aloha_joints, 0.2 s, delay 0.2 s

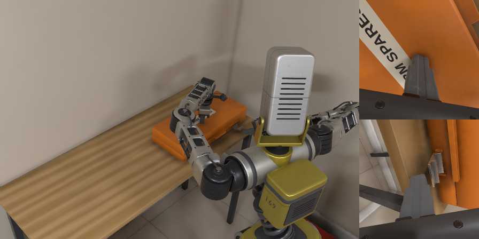R joints 73 78 -109 125 -2 -34 -4, 453 -267 21, 79 22 -57, 54 16 82, 0. L joints 92 -6 -96 50 93 -80 -66, 544 -69 92, 11 -7 -99, -84 52 -13, 0. Torso joints 329. Base. Camera -612 801 1208, 66 -43 -61, -50 -86 6
[1.613, -0.108, -1.683, 0.867, 1.626, -1.395, -1.150, 0.00, 1.268, 1.361, -1.897, 2.190, -0.027, -0.595, -0.074, 0.00, 0.329, 0.000, 0.000, 0.000]

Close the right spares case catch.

[1.595, -0.116, -1.692, 0.853, 1.621, -1.384, -1.157, 0.00, 1.274, 1.335, -1.893, 2.163, -0.005, -0.592, -0.082, 0.00, 0.329, 0.000, 0.000, 0.000]
